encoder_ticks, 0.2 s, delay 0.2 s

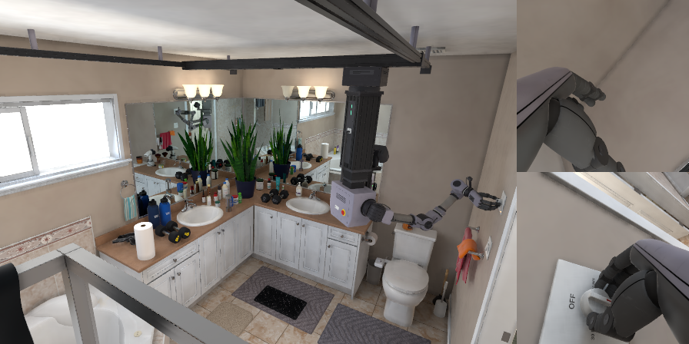R joints 71 10 67 -68 -92 148, 599 -538 1580, 65 -76 0, -70 -60 -38, 29, tips 15 25 124, 22 69 125, 5 69 125, -12 62 122, -31 63 110. L joints 66 16 132 5 -108 -95, 493 401 1630, 68 72 14, -73 66 18, 96, tips 15 12 123, 26 -103 125, 5 -106 125, -16 -106 122, -40 -102 103. Torso joints 692. Base. Camera -1180 -1650 2222, 27 92 -29, 96 -28 1
2859,2163,2813,1279,997,3733,29,15,25,124,22,69,125,5,69,125,-12,62,122,-31,63,110,2797,2228,3551,2102,821,965,96,15,12,123,26,-103,125,5,-106,125,-16,-106,122,-40,-102,103,692,0,0,2048

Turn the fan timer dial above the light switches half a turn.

2860,2164,2811,1280,999,3733,33,15,23,124,23,72,125,5,70,125,-12,64,122,-31,65,110,2798,2228,3550,2102,821,965,96,15,12,123,26,-105,124,5,-106,125,-16,-106,122,-40,-102,103,692,0,0,2048
